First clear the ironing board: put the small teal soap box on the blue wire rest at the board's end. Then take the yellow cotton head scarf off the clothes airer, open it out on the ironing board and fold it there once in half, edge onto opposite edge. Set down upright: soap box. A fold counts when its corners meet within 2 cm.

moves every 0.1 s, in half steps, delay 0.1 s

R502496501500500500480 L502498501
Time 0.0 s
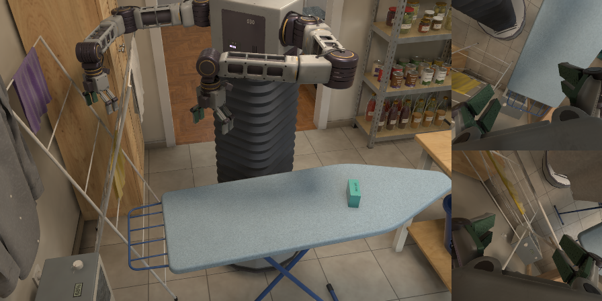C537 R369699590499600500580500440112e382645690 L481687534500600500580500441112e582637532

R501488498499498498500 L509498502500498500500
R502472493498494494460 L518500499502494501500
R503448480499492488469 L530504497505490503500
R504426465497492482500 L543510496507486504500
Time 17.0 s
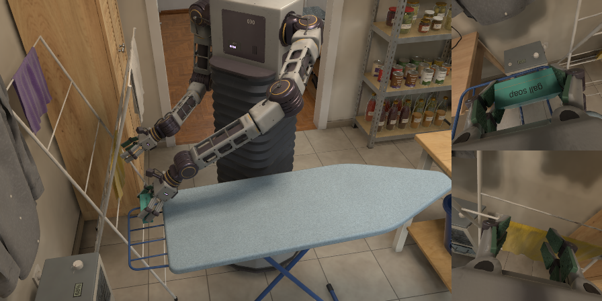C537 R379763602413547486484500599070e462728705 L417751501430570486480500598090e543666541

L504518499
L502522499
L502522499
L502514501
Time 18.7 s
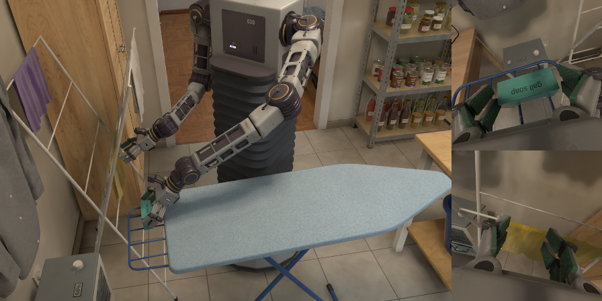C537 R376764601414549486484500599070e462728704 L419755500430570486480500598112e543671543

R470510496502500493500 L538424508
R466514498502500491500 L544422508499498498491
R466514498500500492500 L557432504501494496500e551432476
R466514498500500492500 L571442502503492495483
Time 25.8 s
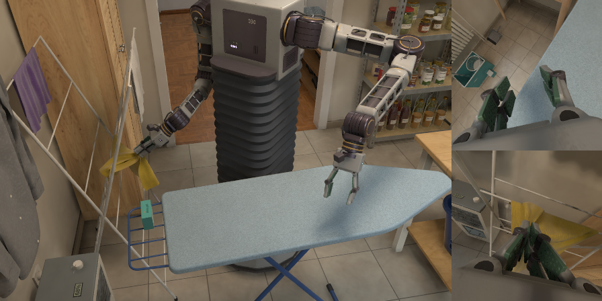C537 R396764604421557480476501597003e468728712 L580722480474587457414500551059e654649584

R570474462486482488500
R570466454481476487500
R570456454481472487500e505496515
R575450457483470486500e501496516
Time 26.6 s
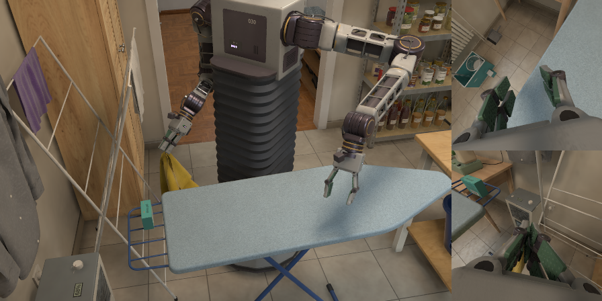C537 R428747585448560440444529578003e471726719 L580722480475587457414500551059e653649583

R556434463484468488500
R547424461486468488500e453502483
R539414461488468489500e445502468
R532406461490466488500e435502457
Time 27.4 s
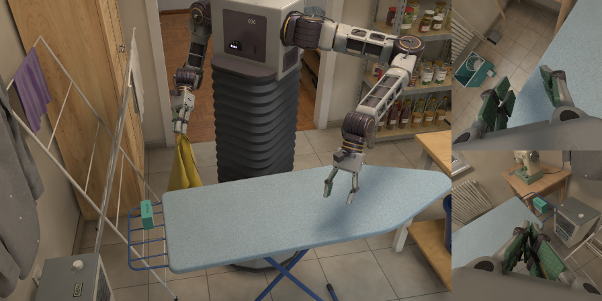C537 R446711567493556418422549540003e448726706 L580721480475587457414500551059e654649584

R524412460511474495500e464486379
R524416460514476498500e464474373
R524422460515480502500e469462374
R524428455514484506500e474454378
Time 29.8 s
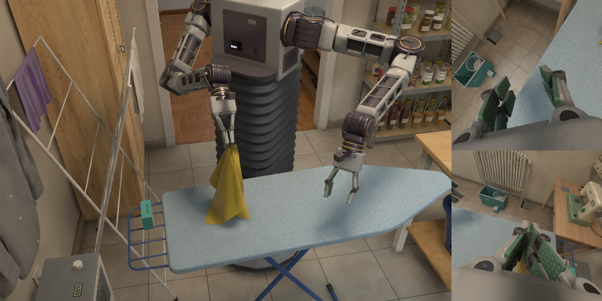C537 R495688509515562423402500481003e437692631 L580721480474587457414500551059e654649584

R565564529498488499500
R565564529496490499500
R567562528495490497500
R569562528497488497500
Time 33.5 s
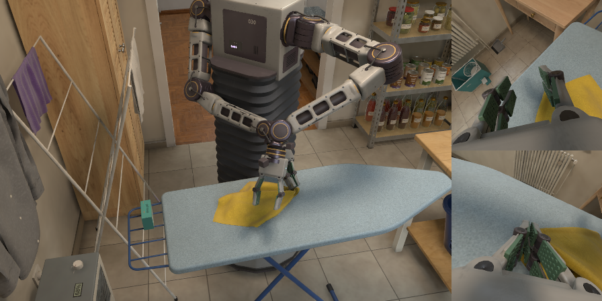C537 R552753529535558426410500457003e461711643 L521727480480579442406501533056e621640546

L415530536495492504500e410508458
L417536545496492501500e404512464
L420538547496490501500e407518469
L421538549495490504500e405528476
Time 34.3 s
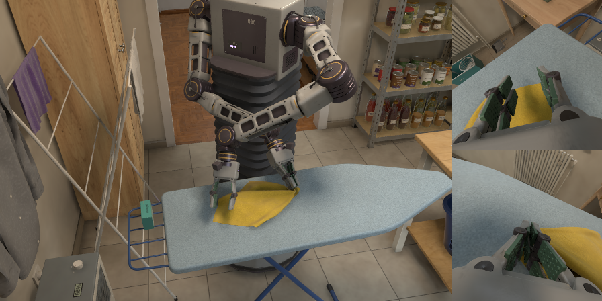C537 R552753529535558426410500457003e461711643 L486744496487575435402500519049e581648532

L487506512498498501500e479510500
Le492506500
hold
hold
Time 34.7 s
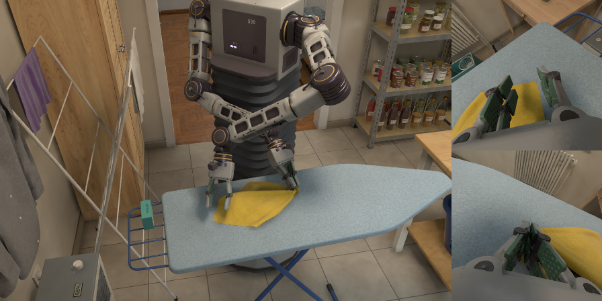C537 R552753529535558426410500457003e462711643 L484745498488574434402500518049e576650532

R497496503500500500517 L500506500500500500491
R497496503500500500539 L499518498500500500477
L501530496
R501494504500500500532 L500536494
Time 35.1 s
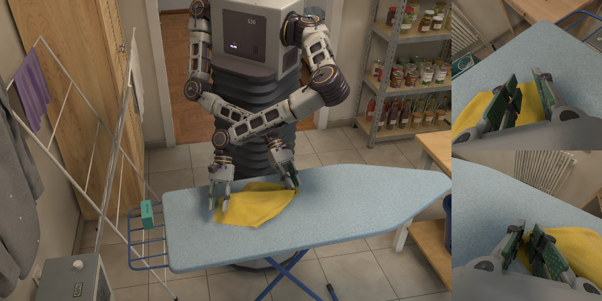C537 R552753529535558426410500457027e461711643 L484748497488574434402500518026e576651532

R502488506 L501532498
R498478509500500500505 L501522502e488510501
R493462512 L501512502e492502500
R491452517 L501510504
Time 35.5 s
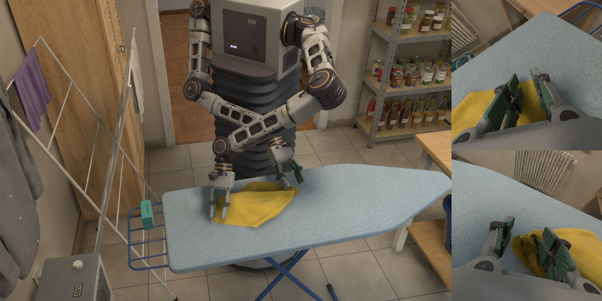C537 R552749530535558426410500457055e461711643 L484754496488574434402500518026e573655533

R493468512
L501512502
hold
hold
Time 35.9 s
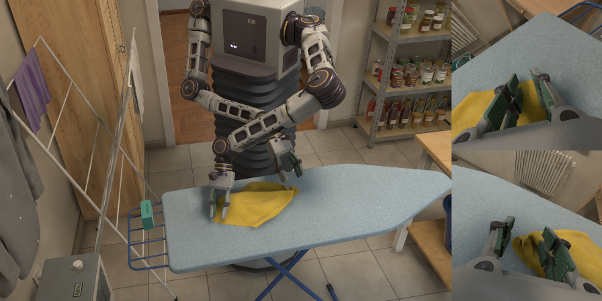C537 R551744532535558426410500457055e458711643 L484754496488574434402500518027e573655533

L501512504500500500497
L501512504500500500496
R496496501
hold
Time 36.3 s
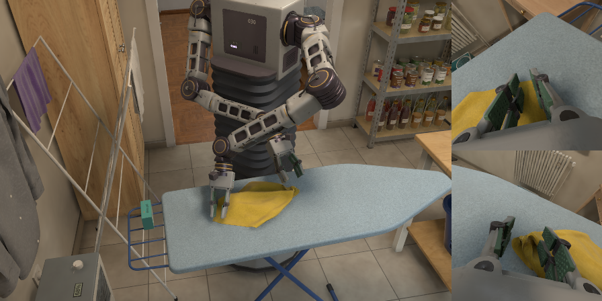C537 R551744532535558426410500457055e458710643 L484754496488574434402500518023e573655533

hold
hold
L501506504502500499495
L499502502502500499490
L499500502500500500491
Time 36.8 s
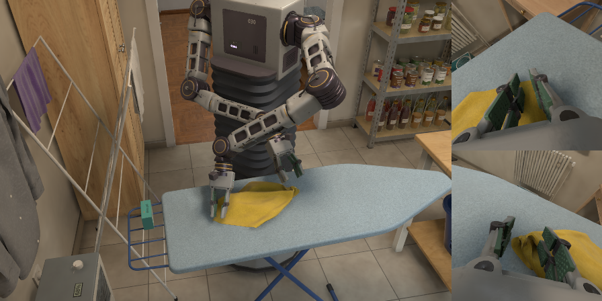C537 R551744531535558426410500457055e457710643 L484754496488574434402500518018e573655533

L499500504500500500493
L501500504500500500495
L503500503
L505500503
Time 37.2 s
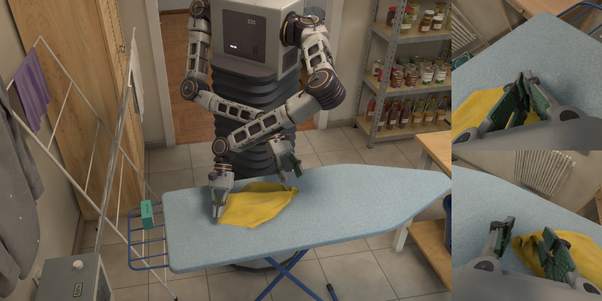C537 R550744531535558426410500457055e457711643 L483755496487574434402499518002e573655533

L505498503
L504492501
L504482499
R499496502 L505466494
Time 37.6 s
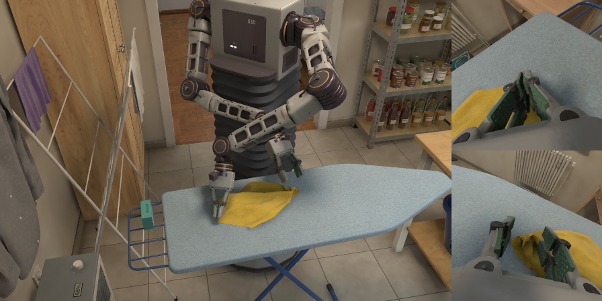C537 R551744531535558426410500457055e457711643 L484754496487574434402500518002e574654533

L507452489
L512442484e522470498
L516434476500498500500e520468498
L522432468500494500500e529466500
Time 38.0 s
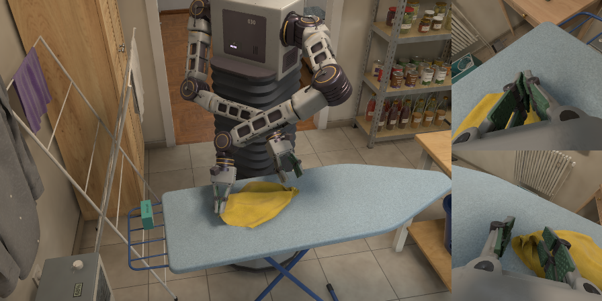C537 R550744531535558426410500457055e457710643 L486745493487574434402500518002e578649532

R499498502498500501500 L528428462499494498500
R485494500494502500500 L530426462499494498500
R470486496491506497500 L532422461500494500500
R443478498484514496500 L532426461500494500500
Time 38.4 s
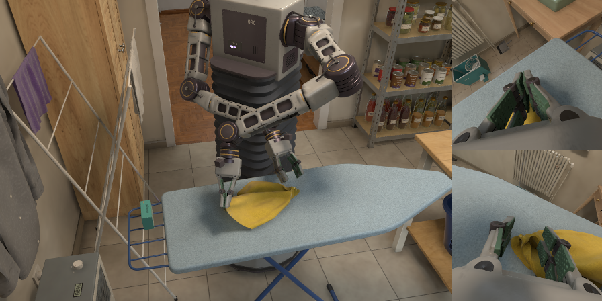C537 R549744531534556425409499458055e456711644 L492730485490574434401500514002e586642533

R423472500481522499500 L533428463498494501500e531472507
R412468507482526501500 L537428464498492499500
R412466512485530505500e490526551 L544434466499492498500
R416472512492532509500e503520539 L551438468500492500500
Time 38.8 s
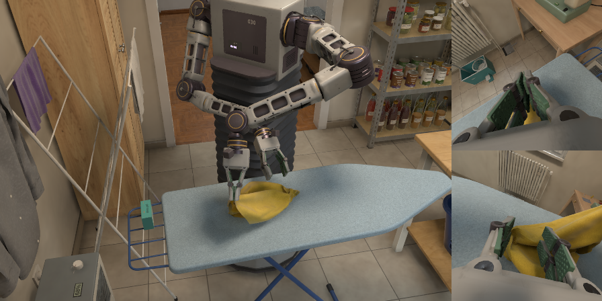C537 R534738531524546415404496471055e451716653 L499715476493574433400500510002e595636535

R421478509501534512500 L558442470500492500500
R423484506508532512500 L560442470500490500500
R421492509514528512500 L557446473500490500500
R411494518521524508500 L553446474498492499500
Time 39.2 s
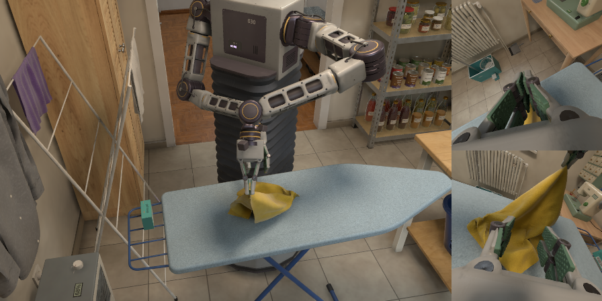C537 R517734533500547412401488494055e451718659 L512703469497575434400500504002e605633538

R409494523525516501500 L546452478499494498500
R402498514525508493500e459492510 L535460483500494500500
R400502500523502487500e454488507 L524472491
R408504477518496484500e455480495 L512486497
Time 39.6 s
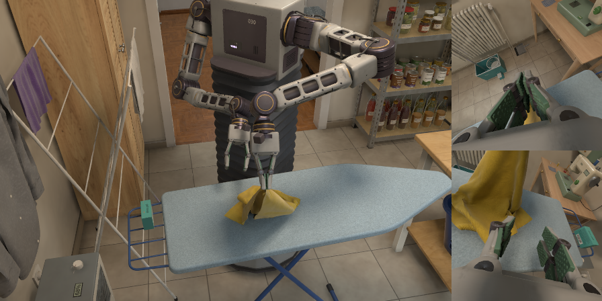C537 R497734536489561422401487504055e444717660 L522693463500575433400499499002e612633541

R424504462514492483500e461476482 L502496501499498498500
R447504463509492487500e475480480 L501498502
R470502476504494493500
R488498489
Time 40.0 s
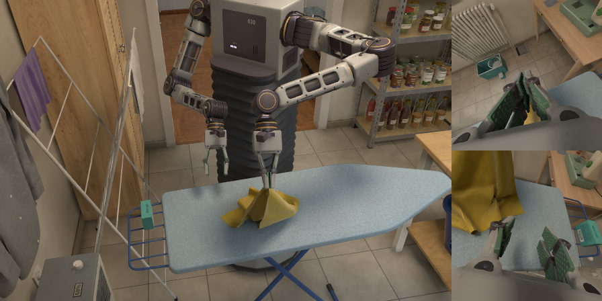C537 R480735529500570429400499499055e435713659 L523692463502575433400500498002e613632542

R498496501
hold
hold
hold
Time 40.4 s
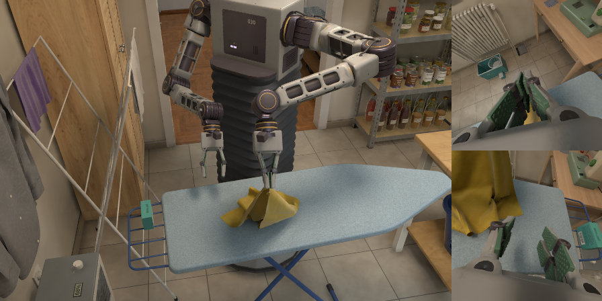C537 R478735527502571429400500497055e434712658 L523692463502574433400500498002e613632542

hold
R501498504
L499496502
hold
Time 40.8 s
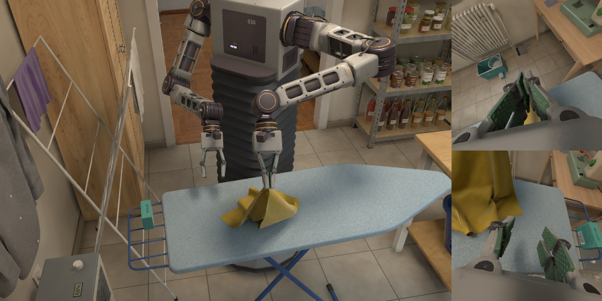C537 R478736527502571429400500498055e435712658 L523692463502575433400500498002e613632542

L499496504
hold
hold
R502500493
R508504483500498500500
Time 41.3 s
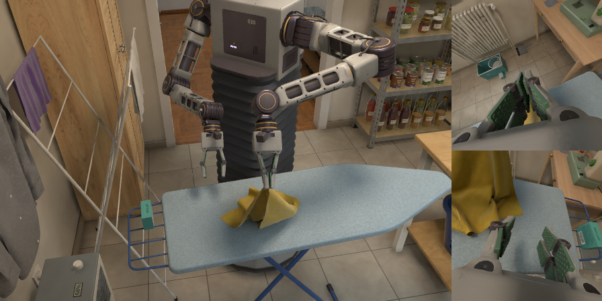C537 R478736527502571429400500498055e435712658 L523692463502574433400500498002e613632542

R514508469500496500500
R517512453498494501497
R523518443498494501500
R525518438498494499500
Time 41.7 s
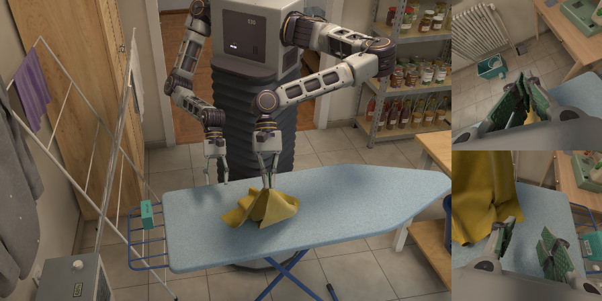C537 R482739518504571429400499494052e438710652 L523692463502574433400500498002e613632542

R527518436498494499500
R527518436498494501500
R525518445500494500500e521452437
R521514452499494498497e509444439
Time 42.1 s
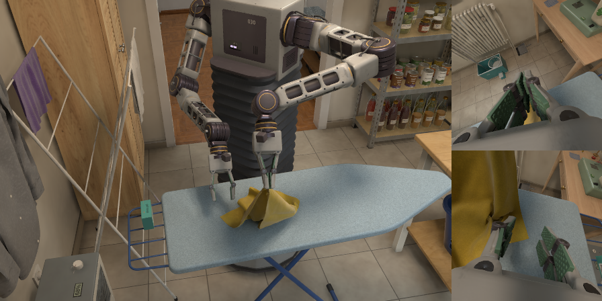C537 R488744503507570429401500490052e445705640 L523692463502574433400500498002e613632542

R510508464498496499500e510454455
R506502477e514468469
R502498493e509482483
hold
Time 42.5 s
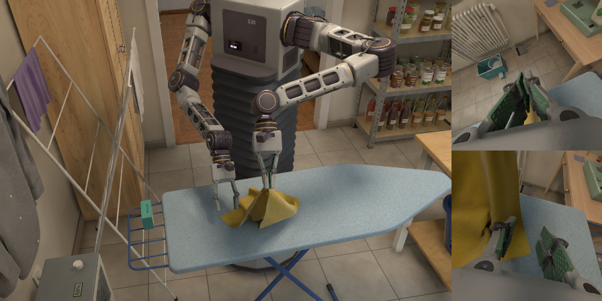C537 R490747496509570429401500487049e447696631 L523692462502574433400500498002e613632542

hold
hold
hold
hold
R502506501500502500490
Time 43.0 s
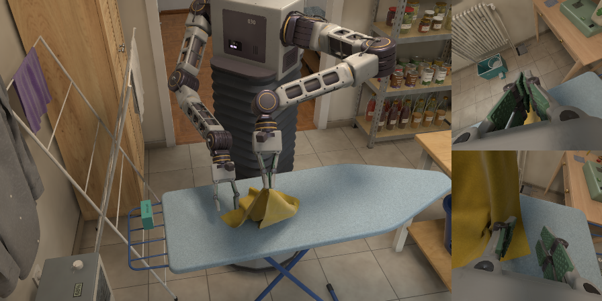C537 R490747496509570429401500487049e447695630 L523692463502574433400500498002e613632542

R504516499500506500477
R505524496500508500500
R506526498500510500500
R502524501
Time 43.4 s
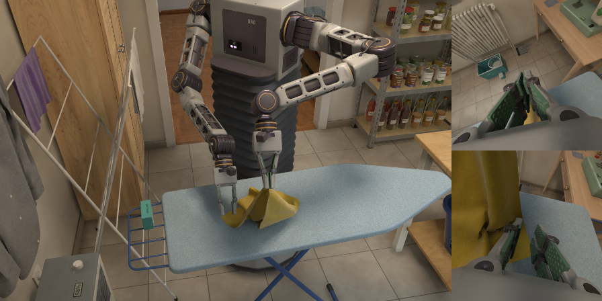C537 R491751494506570429400500492026e451695629 L523692463502574433400500498002e613632542

R501518502
R497512503
R499504504
hold
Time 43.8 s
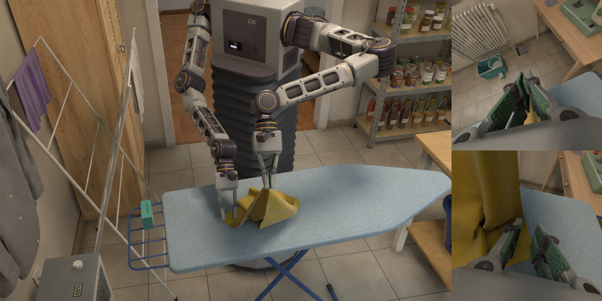C537 R491755494505570428400500494026e454696629 L523692463502574433400500498002e613632541

R499502504
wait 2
R497504505500500500492
R497504505500500500490
R497504503500500500490
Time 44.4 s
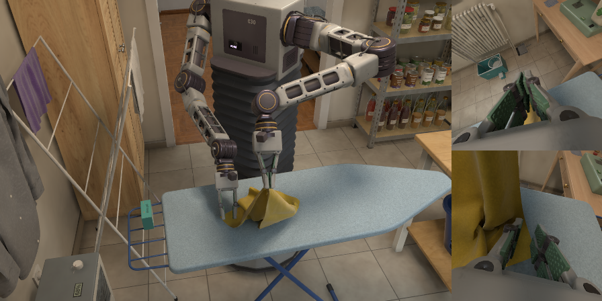C537 R491755494504569428400500494025e454696629 L523692463502574433400500498002e613632541

R499504504502500499492
R501504504501500498492
hold
R504504505500500500495
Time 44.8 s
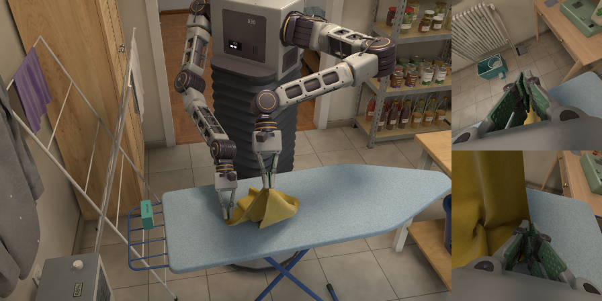C537 R490756494504570428400499494005e454696629 L523692463502574433400500498002e613632541

hold
R504502505
hold
hold
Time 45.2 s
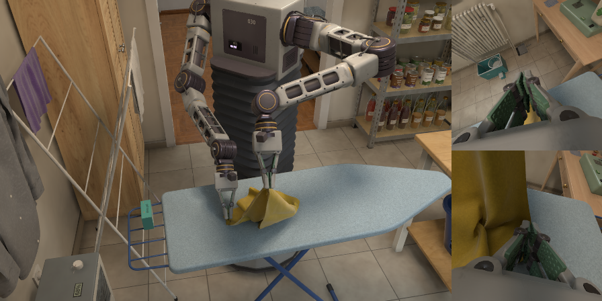C537 R491756494504569428400499494002e454696629 L523692463502574433400500498002e613632542

hold
R502492508 L501492504
R503480512499500498500 L503488503500498500500
R503456516496500495500 L503484503
R501438523491500492500 L505478503498496501500
